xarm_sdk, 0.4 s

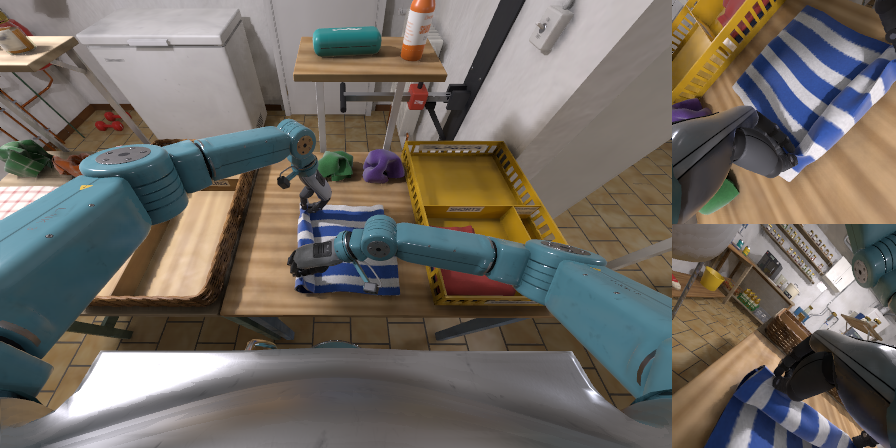R 323 81 58, 0 34 -94, 0 94 34, 0, tips 15 43 122, 21 57 125, 4 50 123. L 524 84 53, 0 46 -89, 0 89 46, 1, tips 16 -39 124, 22 -57 125, 5 -54 124. Base. Head 0 57. Camera 127 0 581, 54 0 -84, 0 -100 0
right.set_servo_cartesian([322.8, 80.6, 58.1, 160.1, 0.1, 179.8])
right.set_gripper_position(0)
right.move_thumb(15.3, 42.9, 122.3)
right.move_index(20.7, 56.6, 124.9)
right.move_middle(4.3, 50.4, 122.8)
left.set_servo_cartesian([524.5, 83.6, 53.3, 152.7, -0.1, 180.0])
left.set_gripper_position(11)
left.move_thumb(16.3, -39.2, 123.7)
left.move_index(21.6, -57.0, 125.5)
left.move_middle(4.6, -53.8, 123.8)
base.move(0.0, 0.0, 0.0)
head.move(0.0, 57.3)

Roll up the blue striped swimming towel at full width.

right.set_servo_cartesian([322.2, 50.4, 54.9, 153.7, 0.1, 179.8])
right.move_thumb(16.6, 54.5, 117.5)
right.move_index(19.8, 46.2, 120.4)
right.move_middle(4.4, 49.4, 122.3)
left.set_servo_cartesian([524.5, 54.5, 51.0, 148.9, 0.3, 180.0])
left.set_gripper_position(0)
left.move_thumb(17.3, -55.4, 117.5)
left.move_index(20.4, -44.3, 120.5)
left.move_middle(4.7, -51.2, 122.6)
base.move(0.0, -0.1, 0.0)
